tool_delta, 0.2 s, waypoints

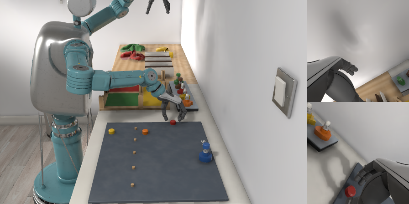R 84 611 1199, 3 100 0, 100 -3 3, 41, tips 15 19 124, 21 75 125, 4 75 125. L 24 238 1756, 0 100 0, -97 0 -25, 96, tips 15 12 123, 21 -106 124, 4 -106 125. Base. Camera 652, 0 41 91, 100 0 0

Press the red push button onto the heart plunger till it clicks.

R498500515500500500499t500500500i500500500m500500500 B500500500
